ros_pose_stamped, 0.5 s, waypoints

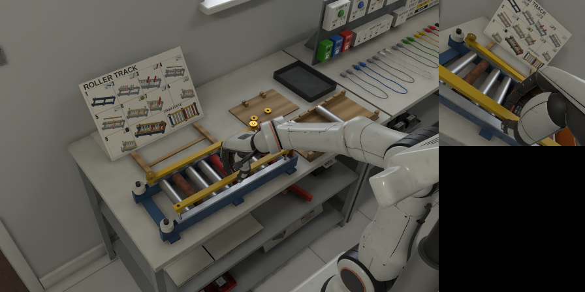R 551 10 130, 0 0 -100, 100 0 0, 13, tips 21 50 176, 33 84 177, 8 84 177, -15 61 80, -31 60 73. Base. Camera -125 565 1106, 58 -42 -70, -59 -81 0
pose: {position: {x: 0.5506, y: 0.0098, z: 0.1300}, orientation: {x: 0.708, y: 0.706, z: -0.002, w: 0.000}}
gripper: {position: 0.0134}
thumb: {thumb_x: 0.0210, thumb_y: 0.0496, thumb_z: 0.1757}
index: {index_x: 0.0331, index_y: 0.0843, index_z: 0.1774}
middle: {middle_x: 0.0082, middle_y: 0.0843, middle_z: 0.1769}
ring: {ring_x: -0.0148, ring_y: 0.0612, ring_z: 0.0795}
little: {little_x: -0.0315, little_y: 0.0597, little_z: 0.0725}
base: {forward: 0.0000, left: 0.0000, turn_left: 0.000}

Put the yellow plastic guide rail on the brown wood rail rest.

pose: {position: {x: 0.5528, y: 0.0099, z: 0.1446}, orientation: {x: 0.710, y: 0.704, z: 0.000, w: 0.000}}
gripper: {position: 0.0006}
thumb: {thumb_x: 0.0252, thumb_y: 0.0878, thumb_z: 0.1588}
index: {index_x: 0.0305, index_y: 0.0666, index_z: 0.1705}
middle: {middle_x: 0.0075, middle_y: 0.0669, middle_z: 0.1685}
ring: {ring_x: -0.0151, ring_y: 0.0617, ring_z: 0.0791}
little: {little_x: -0.0308, little_y: 0.0596, little_z: 0.0725}
base: {forward: 0.0005, left: 0.0002, turn_left: 0.000}
